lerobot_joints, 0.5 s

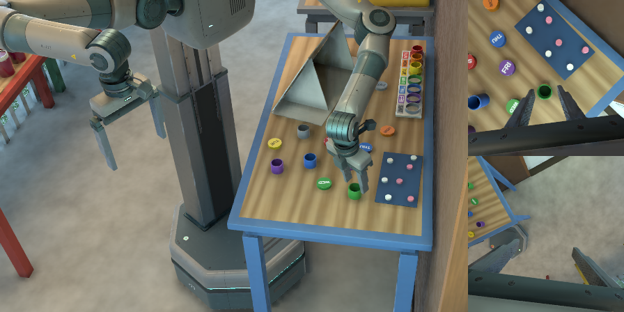R joints 6 110 0 116 111 -87 24, 410 -532 459, 0 0 -100, 0 -100 0, 128. L joints 68 6 -98 73 -114 87 -22, 605 15 57, 1 23 -97, 100 -7 0, 54. Torso joints 880. Base. Camera 1394 -998 1356, -59 44 -67, 67 73 -11
{"right_j1.pos": 6.2, "right_j2.pos": 110.4, "right_j3.pos": 0.0, "right_j4.pos": 116.1, "right_j5.pos": 111.0, "right_j6.pos": -86.8, "right_j7.pos": 24.4, "right_grip.pos": 100, "left_j1.pos": 67.9, "left_j2.pos": 6.0, "left_j3.pos": -97.7, "left_j4.pos": 73.5, "left_j5.pos": -114.0, "left_j6.pos": 87.3, "left_j7.pos": -21.8, "left_grip.pos": 42, "t1.pos": 879.5, "forward.pos": 0.0, "left.pos": 0.0, "turn_left.pos": 0.0}

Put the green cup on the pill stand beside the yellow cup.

{"right_j1.pos": 6.2, "right_j2.pos": 110.3, "right_j3.pos": 0.0, "right_j4.pos": 116.1, "right_j5.pos": 111.0, "right_j6.pos": -86.8, "right_j7.pos": 24.4, "right_grip.pos": 100, "left_j1.pos": 66.0, "left_j2.pos": 5.3, "left_j3.pos": -98.7, "left_j4.pos": 71.7, "left_j5.pos": -115.4, "left_j6.pos": 85.3, "left_j7.pos": -21.9, "left_grip.pos": 42, "t1.pos": 879.5, "forward.pos": 0.0, "left.pos": 0.0, "turn_left.pos": 0.0}
